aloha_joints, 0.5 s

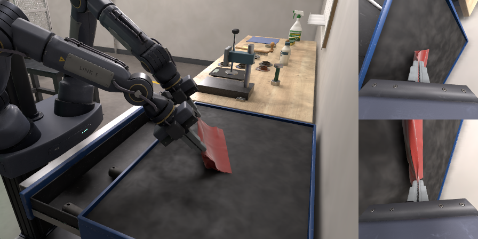R joints -9 47 6 77 -34 21 -82, 698 -57 174, 63 27 -72, 65 32 69, 2. L joints -47 47 -40 88 -26 33 -30, 615 122 174, 53 24 -81, 74 34 58, 2. Torso joints 542. Camera 894 -634 572, -36 81 -46, 91 42 1
[-0.812, 0.824, -0.704, 1.534, -0.447, 0.578, -0.519, 0.02, -0.161, 0.814, 0.104, 1.340, -0.596, 0.364, -1.436, 0.02, 0.542]

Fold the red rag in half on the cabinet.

[-1.153, 1.037, -0.979, 1.836, -0.532, 0.270, -0.137, 0.05, -0.160, 0.727, -0.017, 1.648, -0.635, 0.086, -1.368, 0.00, 0.542]
